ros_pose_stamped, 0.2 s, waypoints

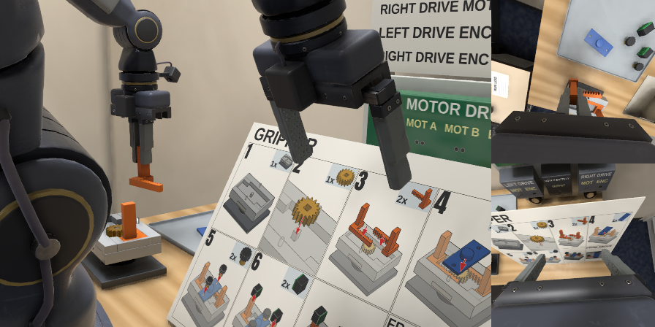R 352 -240 272, 42 0 -91, -1 -100 0, 110. L 423 303 171, 1 0 -100, 22 -97 0, 11. Base. Camera -29 -571 379, 61 76 -22, 79 -62 1
right_pose: {position: {x: 0.3516, y: -0.2402, z: 0.2718}, orientation: {x: -0.976, y: 0.003, z: -0.217, w: 0.001}}
right_gripper: {position: 0.1100}
left_pose: {position: {x: 0.4234, y: 0.3026, z: 0.1711}, orientation: {x: 0.994, y: 0.112, z: 0.003, w: 0.001}}
left_gripper: {position: 0.0113}
base: {forward: 0.0000, left: 0.0000, turn_left: 0.000}

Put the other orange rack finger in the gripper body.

right_pose: {position: {x: 0.3518, y: -0.2404, z: 0.2717}, orientation: {x: -0.976, y: 0.003, z: -0.218, w: 0.001}}
left_pose: {position: {x: 0.3926, y: 0.2995, z: 0.1722}, orientation: {x: 0.999, y: 0.033, z: 0.002, w: -0.001}}
left_gripper: {position: 0.0000}
base: {forward: 0.0001, left: 0.0000, turn_left: 0.000}
